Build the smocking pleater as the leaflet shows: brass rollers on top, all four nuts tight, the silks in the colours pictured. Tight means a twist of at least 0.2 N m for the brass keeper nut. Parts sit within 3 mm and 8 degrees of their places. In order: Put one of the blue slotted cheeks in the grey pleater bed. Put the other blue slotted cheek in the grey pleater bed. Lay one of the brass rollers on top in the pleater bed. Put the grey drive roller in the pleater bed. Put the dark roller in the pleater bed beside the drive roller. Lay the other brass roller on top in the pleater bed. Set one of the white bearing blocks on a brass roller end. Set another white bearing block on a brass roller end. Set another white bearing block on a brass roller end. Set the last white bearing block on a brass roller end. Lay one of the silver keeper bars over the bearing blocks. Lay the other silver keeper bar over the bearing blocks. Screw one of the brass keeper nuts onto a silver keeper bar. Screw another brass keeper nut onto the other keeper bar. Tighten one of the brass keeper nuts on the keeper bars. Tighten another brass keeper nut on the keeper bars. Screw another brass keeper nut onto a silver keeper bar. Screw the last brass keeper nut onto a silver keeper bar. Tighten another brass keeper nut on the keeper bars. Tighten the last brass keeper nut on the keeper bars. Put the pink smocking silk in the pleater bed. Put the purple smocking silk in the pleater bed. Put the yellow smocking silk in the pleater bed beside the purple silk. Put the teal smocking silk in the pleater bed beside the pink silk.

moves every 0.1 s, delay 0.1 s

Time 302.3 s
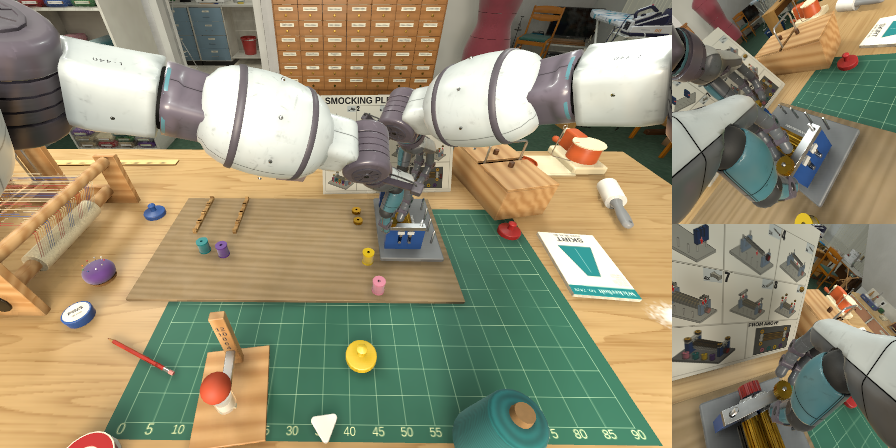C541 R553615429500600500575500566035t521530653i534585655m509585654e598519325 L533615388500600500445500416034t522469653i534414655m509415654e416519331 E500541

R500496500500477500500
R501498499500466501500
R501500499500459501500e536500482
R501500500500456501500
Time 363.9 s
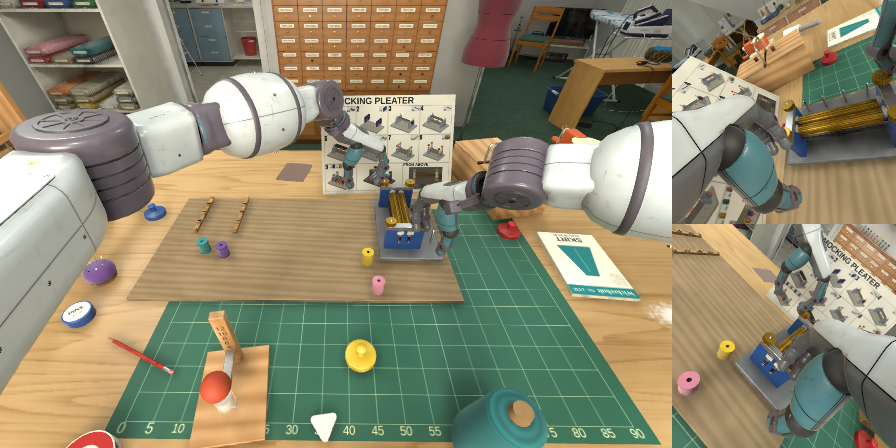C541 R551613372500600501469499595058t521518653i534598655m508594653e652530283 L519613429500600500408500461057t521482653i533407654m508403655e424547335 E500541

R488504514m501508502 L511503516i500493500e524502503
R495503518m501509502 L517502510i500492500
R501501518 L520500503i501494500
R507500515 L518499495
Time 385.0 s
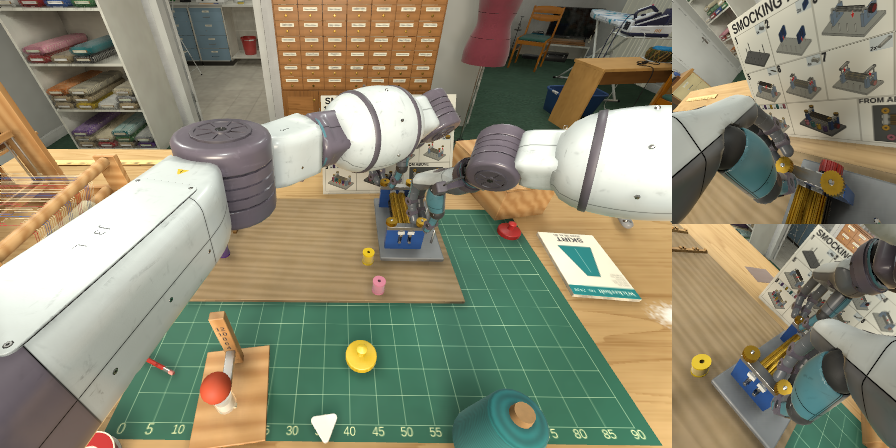C541 R551615387500600500468500595018t522539654i534577655m509578654e646530291 L535615430499600500567501426021t521464653i534422654m509423655e465550335 E500541

R500501500500509500500t500507498i499496499m500499499e496498504 L500501500500509500500i500504500m500499500
R500501500500517500500t500509498i499495499m500499499 L500501500500518500500t501492498i499502499m500504498
R500500500500522499500t501509498m500499499 L499500500500523500500t501485496i499505498m500508497
R500501500500524499500t501508498i499494498 L499501500499523499500t502479494i499507497m499511496
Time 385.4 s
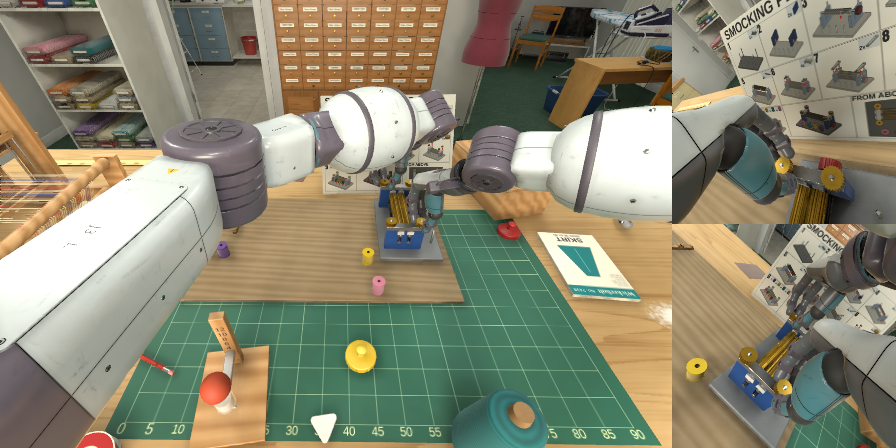C541 R551615387499600500480500598016t521540653i534578655m509576654e645530292 L535615430499600500558501418020t521464653i534425654m509423654e461550335 E500541

R500501500500523499500t502509498m500498499e488500514 L500500500499523499500t501478494i499509497m499511496
R500501501500522500500t503510497m500497498 L500500501500522499500t500476492i498510496m499512495
R499501501500514500500t504511497i499494498 L500500501500515499500t501476491i498511496m500512494
R498502501500506499500t505512497m500497498 L500500501500506499500t500478492m500511495
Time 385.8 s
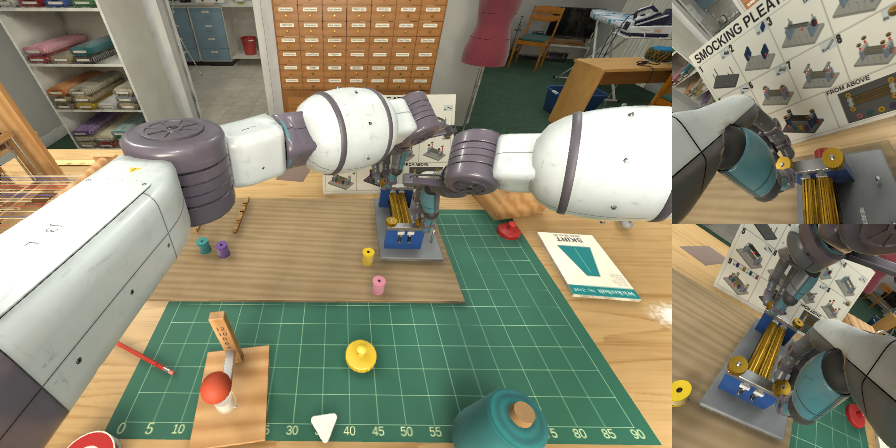C541 R552615387499600500512500599015t517540653i534576654m509576654e642530296 L535615430499600500530500404011t523458652i534426654m508427654e449550336 E500541

R498503501t506512497i498493498m500497499 Lt499477492i498514496m500512495
Rt506512497
Rt506513497i498492498
Rm501498499
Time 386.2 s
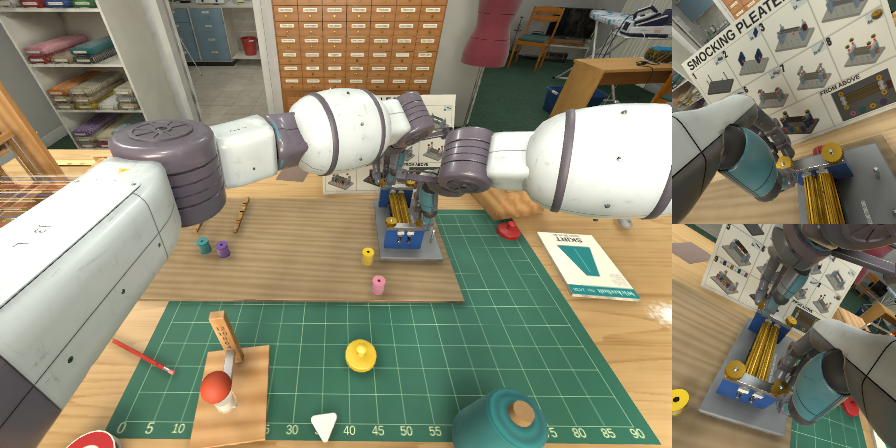C541 R552614387500600500517500599010t517544651i534577654m508573653e641530298 L534615430499600500525501403011t524458652i534425654m508427654e447551337 E500541

Rt503504499i499495499m501499499 Lt502476491m500511495
Rt503502500i500497500m500499500 Lt501486495i498508497m500507497
Rt502496501i500502500m500503500 Lt500497499i500501499m500501499
R498510502499496500500t502486503i500508501m500509502 L500501503500497500500t499500500i500499500m500500499e503496500
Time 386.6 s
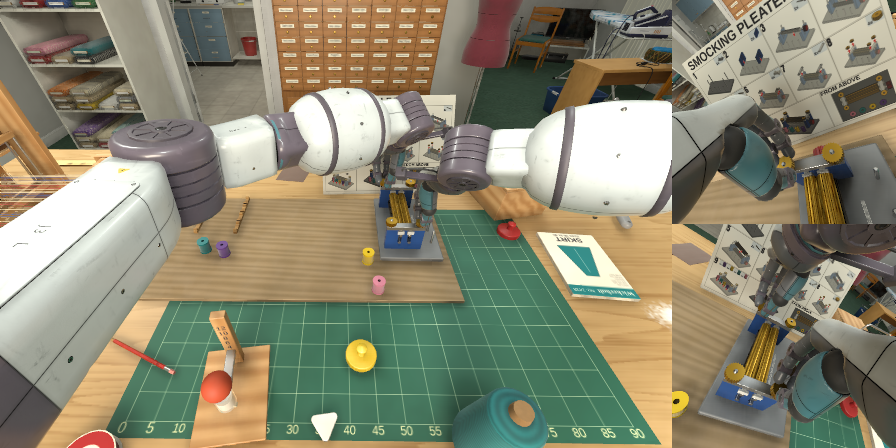C541 R552613387500600500517499598004t519549650i533574654m508573653e640530298 L535615430500600500524500403011t523458652i534425655m508429653e447551337 E500541

R498508502499490500500t502482503i500511501m501511502 L500499503500490500500m500500499e511494500
R500506501500485500500t503480504i500510501m501510502 L500497502500485500500t499499499i500499500m500499500
R501506499500486501500t504479504i500505500m500504500 L501498502500485500500t500498499
R501508498500488501500t504478504 L501500502500487500500t500500499i500496500m500497500
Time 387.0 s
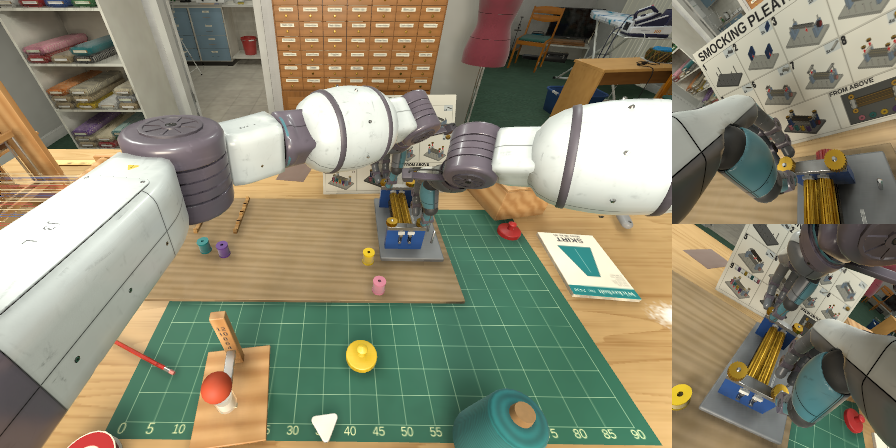C541 R551613388501600500504500600023t520541651i533585655m509585655e642530296 L534614430500600500538500407017t522462653i535423655m508426653e451549336 E500541

R500509499500489500500t503488502 L501503501500488501500t500505499i499492500m500489500
R500506501500489500500t500501500e503499496 L500505501500489501500t500507500m501486501
R500504500500492501500t499506499 L500504500500491501500t500508500m501490501
R500501500500494501500t499507499 L500501500500494500500t500504501m501497501
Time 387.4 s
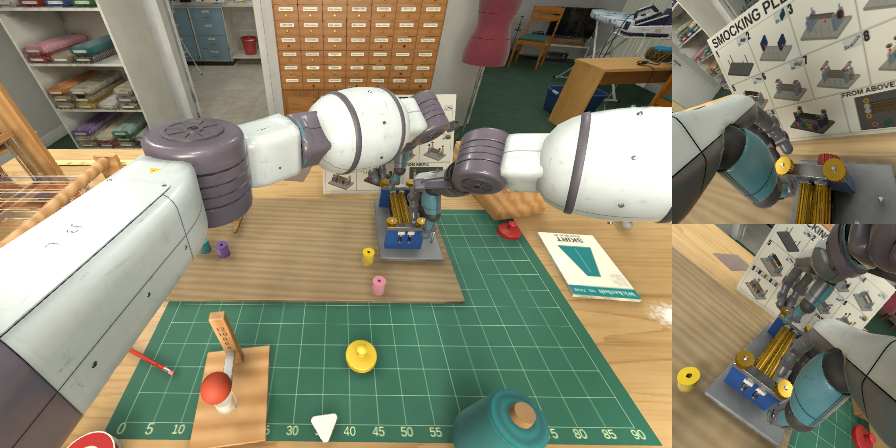C541 R551616387501600500489500599039t523525654i533586655m509585654e644531294 L534616430500600500552500414032t522468652i534415655m508415654e457550336 E500541

Rt499504499 Lt500500501m500501500
Lm500502500
hold
Rt500502500i500497500m500498500 Lt500497500i500503500m500502500
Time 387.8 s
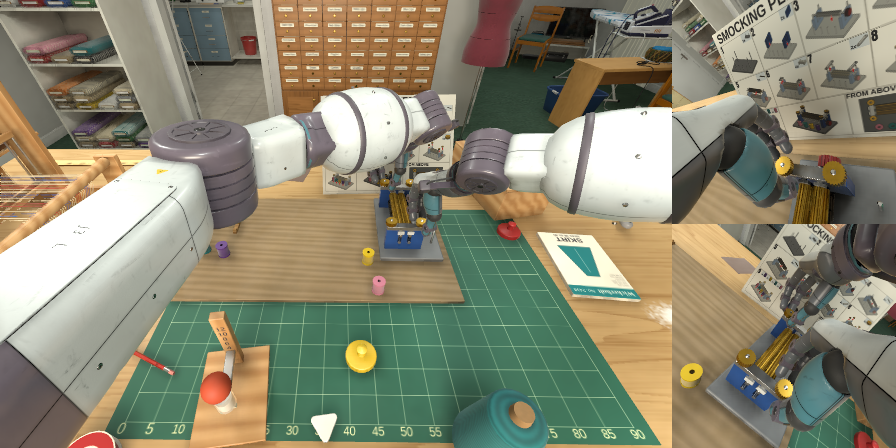C541 R551616387500600500485500599034t521531653i533586655m509585654e644530293 L534615430500600500555500416035t522470653i534415655m509414654e459551336 E500541

Rt500504500i500495500m500495500 Lt500495500i500505500m500505500
Ri500495500 Lt500495500i500505500
R500500500t500504500i500495500m500495500 Lt500495500i500505500m500505500
Rt500503500i500495500m500495500 Lt500496500i500505500m500505500
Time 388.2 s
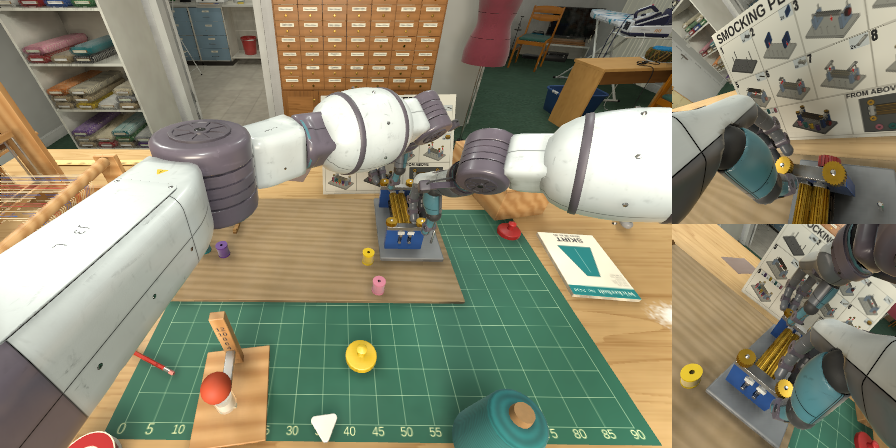C541 R551616387500600500485500599026t522534653i533581655m509581654e644530293 L534616430500600500555500416025t522465653i534420655m509419654e459551335 E500541

Rt500503500i500495500m500495500 Lt500501500i500505500m500505500
Rt500504500i500494500m500495500 Li500505500m500505500
Rt500499500i500500499m500495500 Li500501500m500505500
R500501500500504500500t500507498i499495498m500497498 L500501500500504500500i500499500m500505500
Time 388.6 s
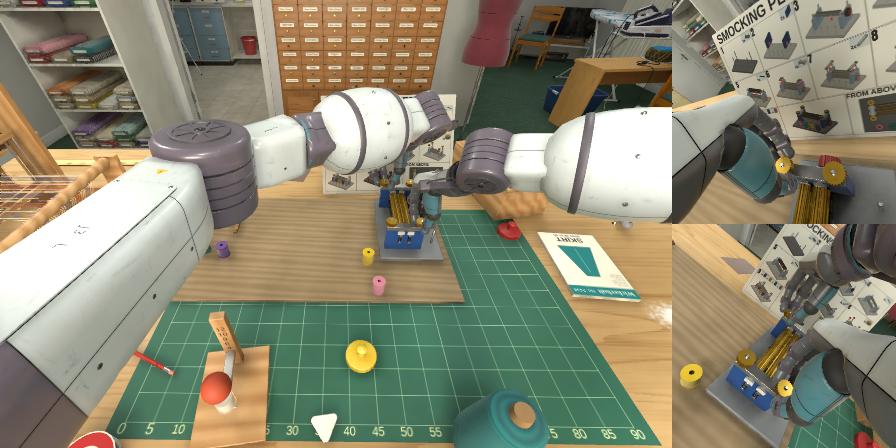C541 R551616387500600500485500599019t521537653i534576655m509575655e644530293 L534616430500600500555500416021t522466654i534424655m509425655e459551335 E500541

R500501500500514500500t502517495i498491497m500494497 L500501500500514500500t500490498i499505499m500503499
R500500500500523500500 L500501500500523500500t501481495i499510497m500507496e471498502
R499500500500527499500t503519494i499490497m499492496e486499516 L499500500500527500500t502478494i498512496m500508495
R499500500500524499500t504522493i498489496m499490495 L499500500500524500500t501480494
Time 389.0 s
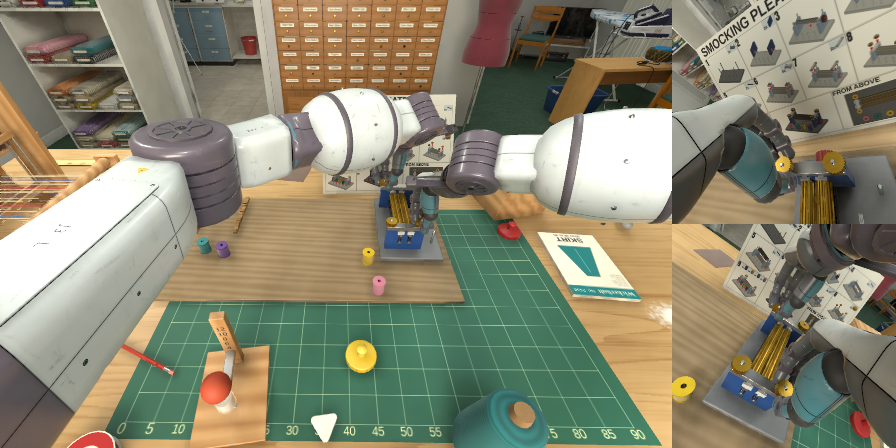C541 R552616387499600500507500600013t519540652i533574654m509573654e643531295 L535616430499600500536501407012t522460652i534428654m509428654e453550336 E500541

R498503500500514499500t505522493i498488496m500491496 L500501501500514499500t502480494i498511497m499509496
Rt507526491i497485495m500491497 Lt501478492i498512496m499510496
Lt501476491i497515495m499511495
Rt505515495 Li497515494
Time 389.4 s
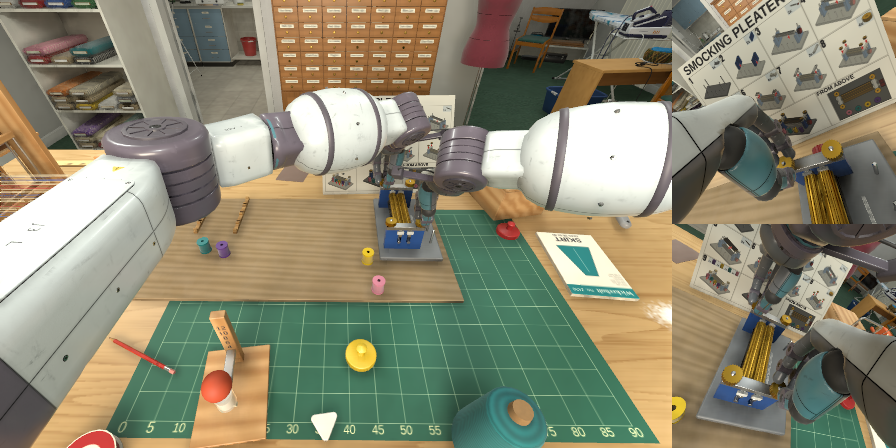C541 R552613388500600501524499597000t519551649i534572654m508566651e640530299 L534615431499600501519501402008t523457652i534426655m508429653e446550337 E500541

Rt506516494i497488496m500495497 Lt502477491i497515494m500511495
Rt506516495m500495498 Lt502479493i498512496m500509496
R497510501t505510497i498493498m501500499 L500501503t501491497i499505498m500504498
R497509501499499500500t504495501i500504500m501510502 L500500503t500499500i499500500m500500499
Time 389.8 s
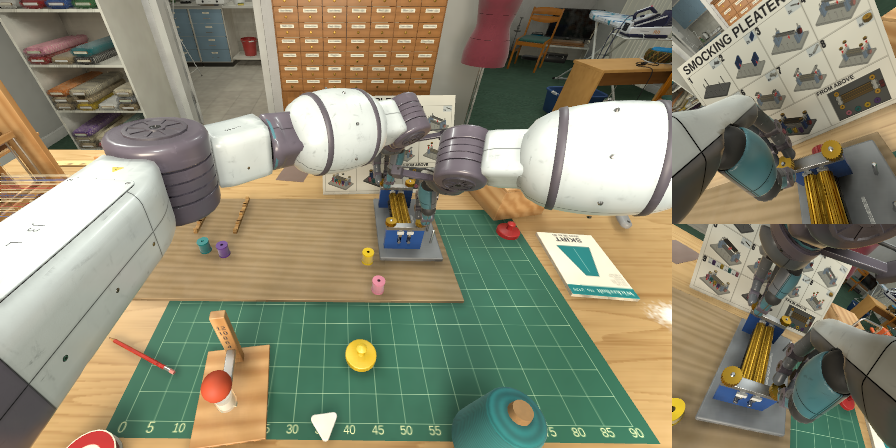C541 R552613388500600501524499597000t518551650i534571653m507565651e639530300 L534615431499600501519501402009t523458652i534427655m508429653e445550337 E500541

R497508501499497500500t503482503i501512501m501517502 L500499503499497500500t500500499i499500500m500500499
R497508501499493500500t503478504i501516502 L500499503500494500500i499500500m500499500
R498508501499489500500t505476505i500515502m501513502 L500499502500489500500t500498499
R500508499499485500500t506476504i499506500m501507501e506500493 L500499501500485500500t500498499i500499499m500498500
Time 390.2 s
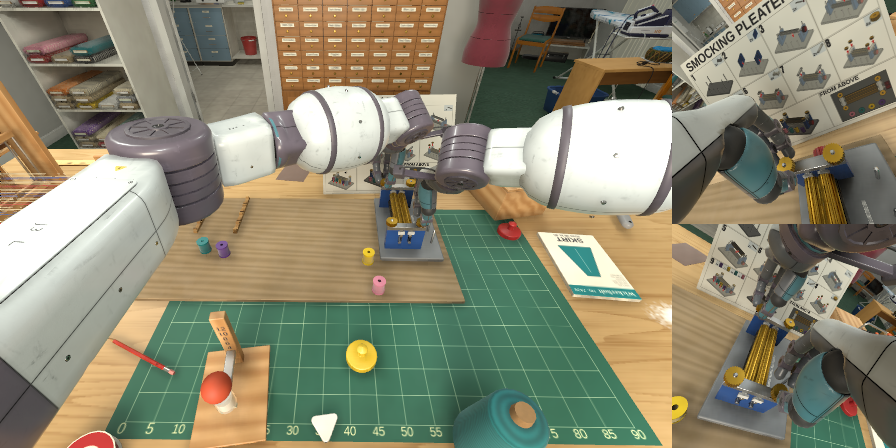C541 R551613388500600501518499598018t518544650i534583655m508581653e640530298 L535614430500600500524500403016t522462652i534424655m507427653e447550336 E500541

R501508498499483500500t506477504e509500490 L500499501500483500500t500502499i500494499m500493500
R501500501501482501500t501496500i500499500m500501500e509498489 L500499501500482501500t499508500i500488499m501487500
R500499500501485501500t499505500 L500499501500484501500t500510501m502486501
R500500499500488501500t498508499 L501501499500488501500t500509501i500495500m501493501
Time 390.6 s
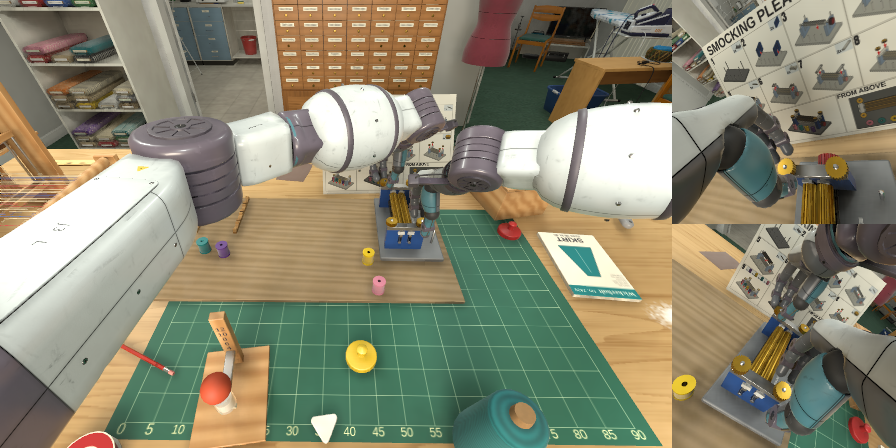C541 R551614387501600500498500600045t523521654i533587654m509587654e643530295 L534614430500600500544500410026t522466652i534419654m507420653e453550336 E500541

R501502500500492500500 L500503500500492501500t500502501
R500505501500496500500t499503500 L499506500t500498500
R499506500 L499506501
L500504500500500500500
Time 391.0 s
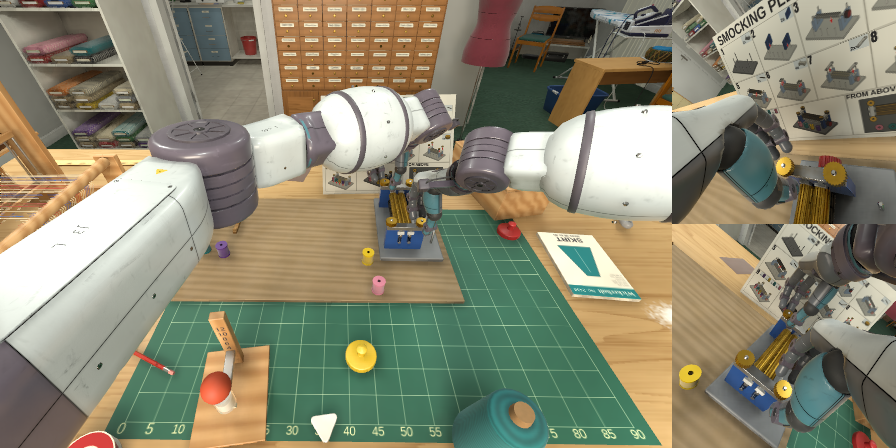C541 R551616387500600500486500599037t521529653i534586655m509587654e644530293 L534615430499600500555500416038t522472653i534413654m509413654e459551335 E500541

hold
hold
L500500500
hold
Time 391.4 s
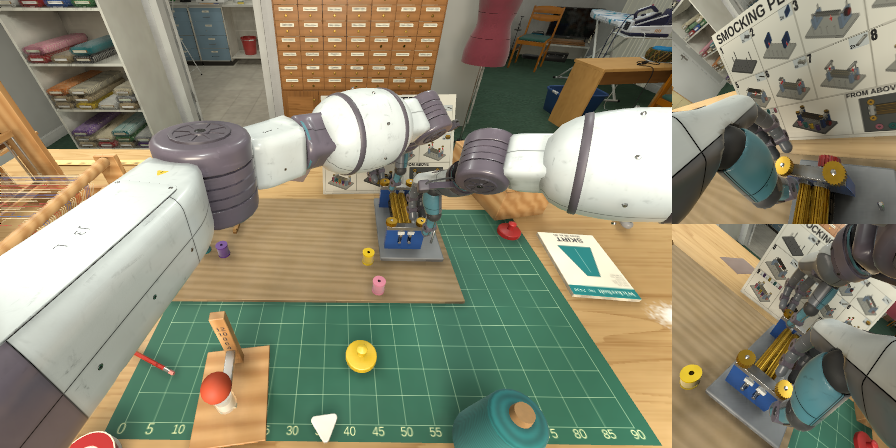C541 R551616387500600500486500599036t521530653i534586655m509587654e644530293 L534616430500600500555500416037t522471653i534413654m509413654e459551335 E500541

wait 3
L500501499
L500502499
hold
hold
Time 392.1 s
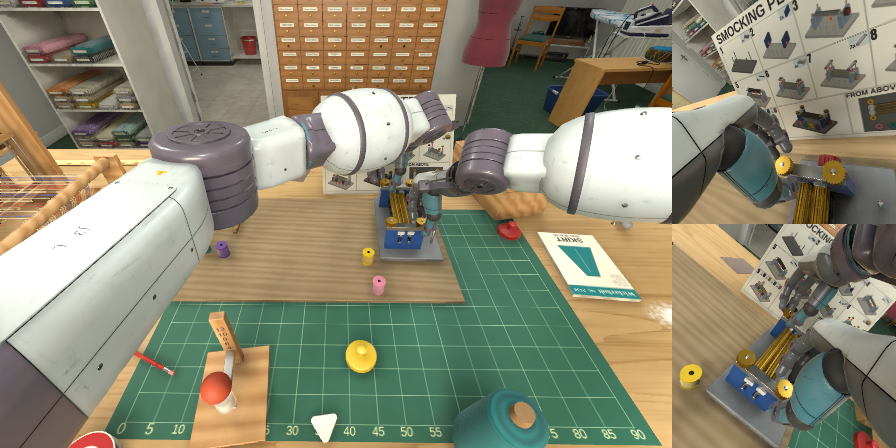C541 R551616387500600500486500599036t521530653i534586655m509587654e644531293 L534616430500600500555500416037t522471653i534413654m509413654e459551335 E500541

hold
Rt500503500i500497500m500498500 Lt500498500i500502500m501502500
Rt500505500i500495500m500496500 Lt500496500i500504500m501504500
Rt500505500i500495500m500496500 Lm500504500
Rt500505500i500495500m500496500 Lt500496500i500504500m500504500
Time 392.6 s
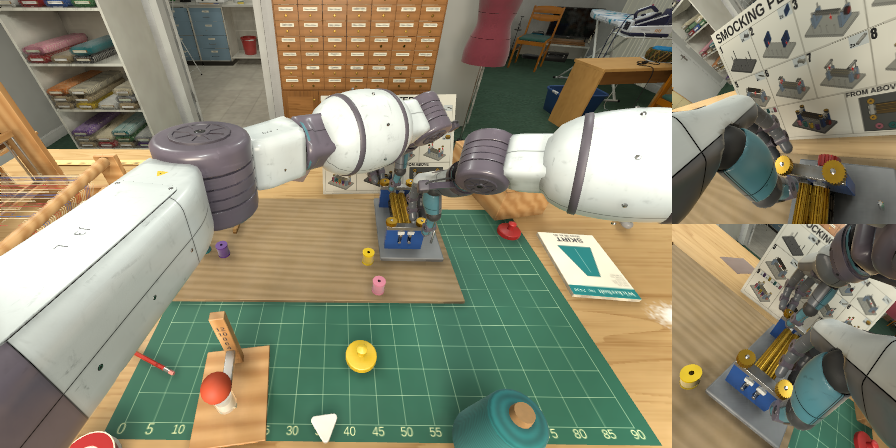C541 R551616387500600500486500599032t521532653i534584655m509585654e644531293 L534616430500600500555500416033t522469653i534415654m509415654e459551335 E500541

Rt500504500i500495500m500496500 Lt499497500i500504500m500504500
Rt500505500i500494500m500496500 Lt499497500i500504500m500504500
Rt500500499i500494500m500496500 Lt500497500i500504500m500504500
Rt500499500i500497500m500496501 Lt500496500i500504500m500504500
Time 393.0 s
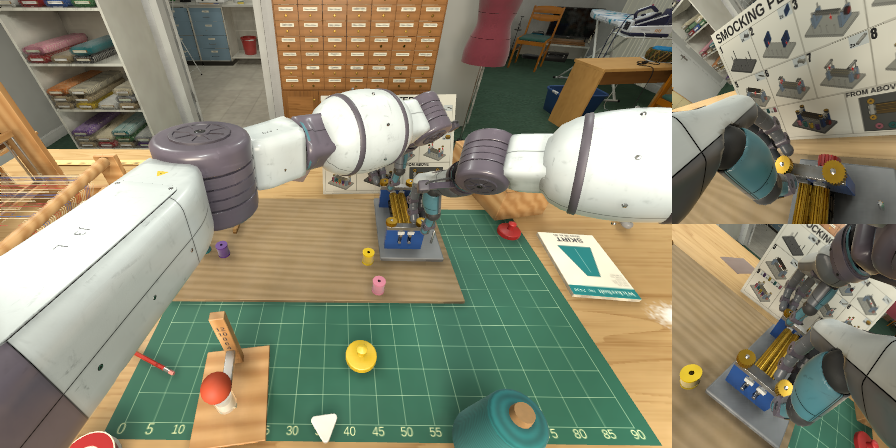C541 R551616387500600500486500599021t522537654i534578655m509580654e644531293 L534616430500600500555500416024t521465653i534420654m509420654e459551335 E500541

Ri500500499m500496500 Lt500501500i500504500m500504500
Rm500495500 Li500504500m500504500
R500501500500503500500t500502500i500498500m500499500 L499500501500503500500t500499500i499500500m500499500
R500500500500511500500t501510497i499494499m500496498 L500500500500511500500t501489498i499503499m500502499e485496502
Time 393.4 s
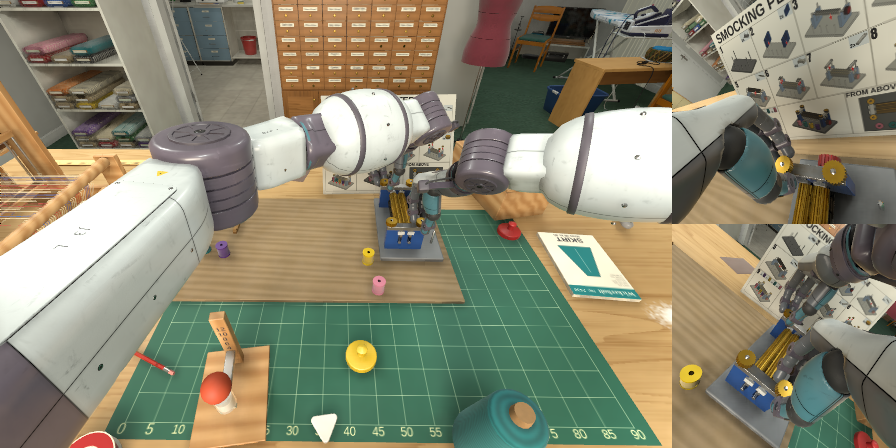C541 R551616387500600500486500599020t521535654i534577654m509576655e644531293 L534616430500600500555500416020t521465653i534424655m509425654e459551335 E500541

R500500499500515500500t502519494i498489497m499492496 L500500500500515500500t502478494i498508497m499507497
R500500499500510500500t502521493i498489496m499490495 L499500500500511500500t503470490i498513495m499513494
Rt503521493i498490496m499491496 Li498512496m499512495
Rt503521493i497489496m500491496 Lt503476491
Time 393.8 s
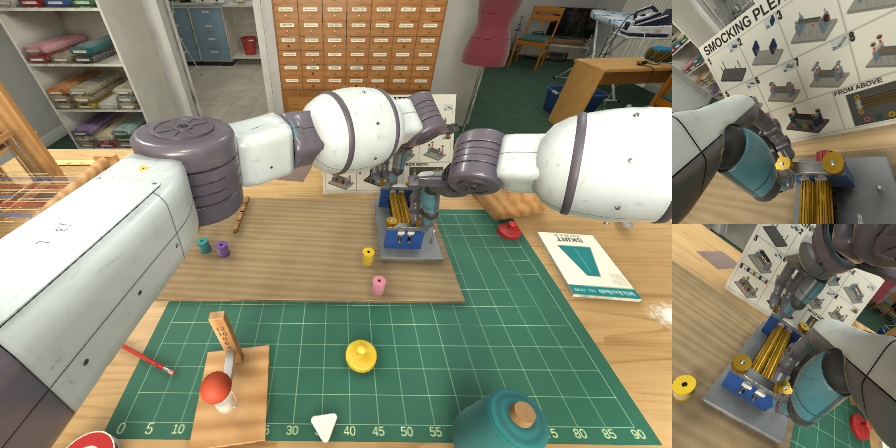C541 R551615387500600500500500600010t521542651i534572654m508572653e643531295 L535615430499600500541501409009t522457652i533427653m508427653e454550336 E500541

Rt504526491i497487495m500489495 Li498511496
Rt504522493i498489496m500490496 Lt502480493i498510497m500509497
Rt502510498i499495499m500496499 Lt501491498i499504499m500504499
Rt500501500i500501500m499500500 Lt500499500i499500500m500499500
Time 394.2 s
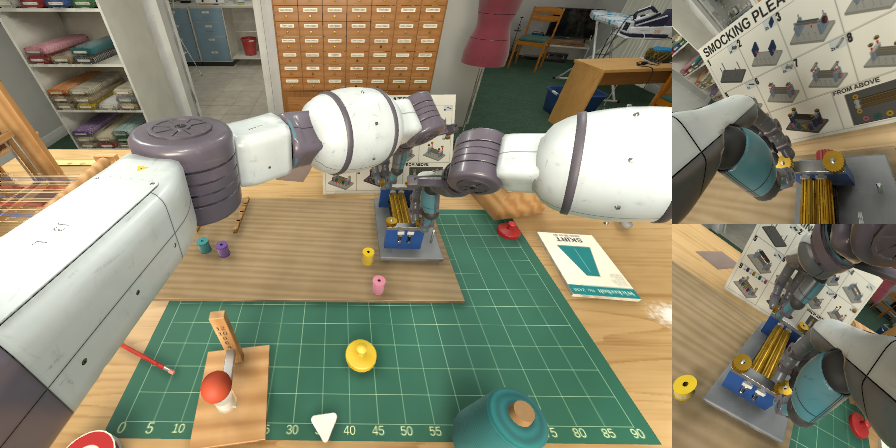C541 R551615387500600500500500600013t520540652i534573654m508573653e643531295 L535615430499600500541501409009t522457652i534427654m508428653e453550337 E500541

Rt499496501i499502500m501504501 Lt500500499i500499500
Rt499493501i499504500m501506500 Li500500499m500499499
Ri499505500m501506500 Lt500500499i500500499m500499499
Rt500495500i500505500m500506500 Lt501499500i500498500m500498500
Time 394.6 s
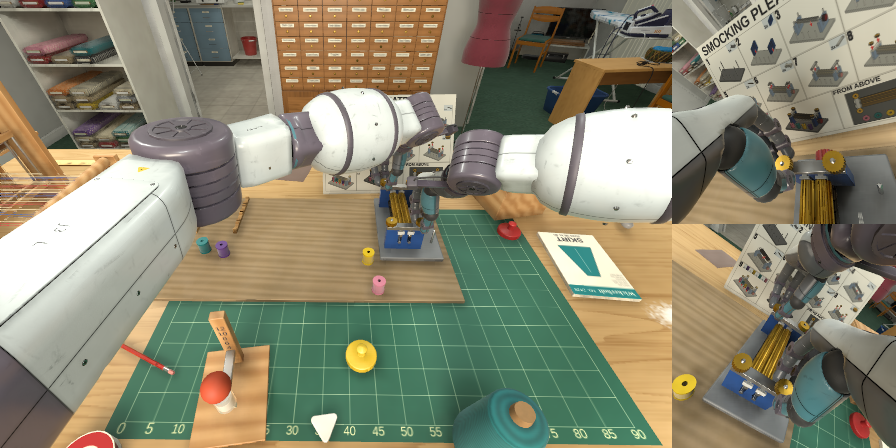C541 R551616387500600500501500600018t520538653i535577654m508576654e643531295 L535616430499600500541500409015t521461652i534425654m508427653e453550336 E500541

Rt501493500i500506500m501506500 Lt501502500i500493501m500492501
Rt501494500i500505500m501505500 Lt501506500i500490500m501488501
Rt501497500 Lt501507500i500490500m501490501
Rt501500501m500502501 Lt500505501i500496501m501496501
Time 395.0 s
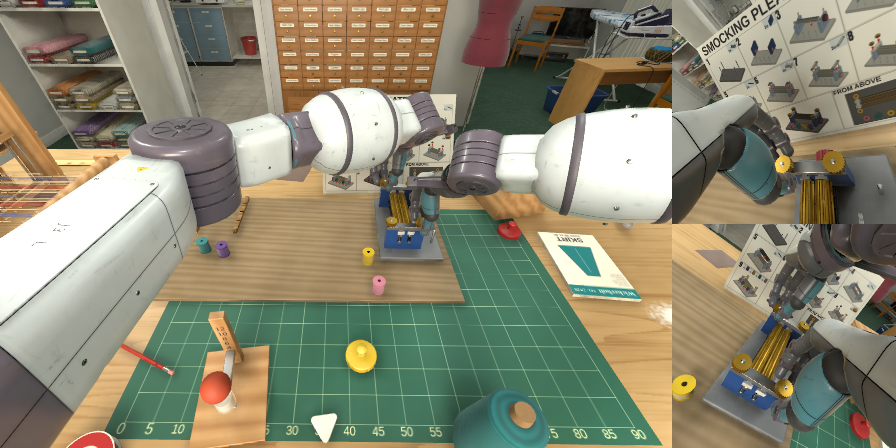C541 R551615387500600500500500600033t521530653i534584654m509583654e643531295 L534615430499600500541500409025t522465653i534419654m508419654e453550336 E500541

Lt500502501i500499501
hold
R500497499500494500500
R500495500500487500500e504494494
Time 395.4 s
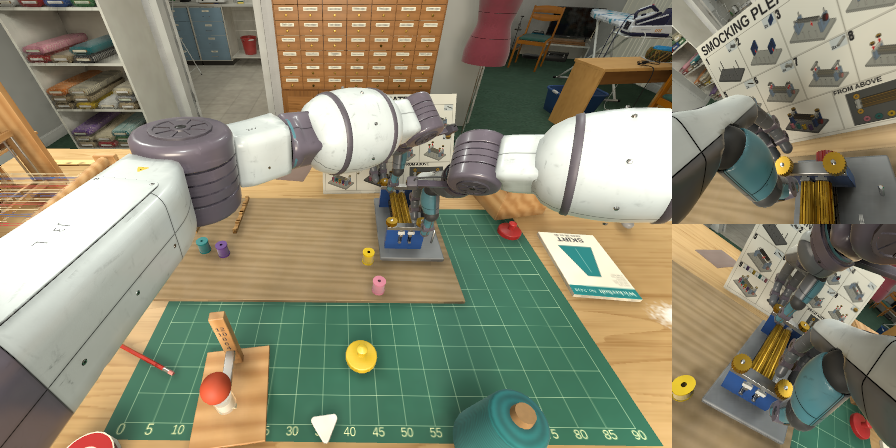C541 R551616387500600500500500600035t521530653i534585654m509585655e643531295 L534616430499600500541500409035t522470653i534414655m509415655e453550336 E500541

R501498501500487500500
R500504500500491500500
R499506499500494500500
hold
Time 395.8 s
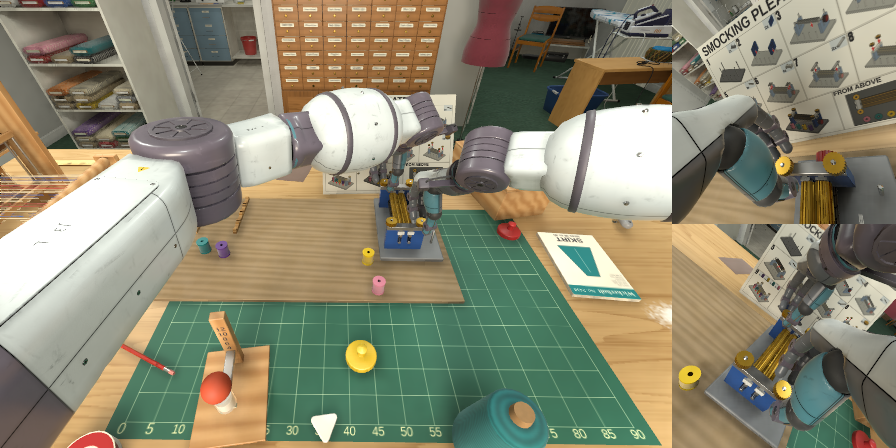C541 R551615387500600500485500599034t521530654i534585654m509585655e644530293 L534616430499600500541500409035t522470654i534414655m509415655e453550336 E500541

R500499500500498501500
hold
Rt500504500i500498500m500497500
Rt500506500i500495500m500495500
